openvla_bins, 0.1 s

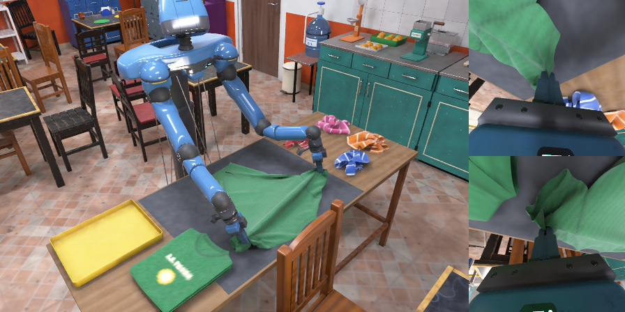R 45 352 1478, 43 78 45, 17 -56 81, 3. L 449 69 1851, 27 82 50, 16 -56 82, 3. Base. Camera 1981, -3 -83 -56

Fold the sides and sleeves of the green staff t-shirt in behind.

127 129 130 128 128 128 2 128 130 130 128 128 128 1 128 128 128
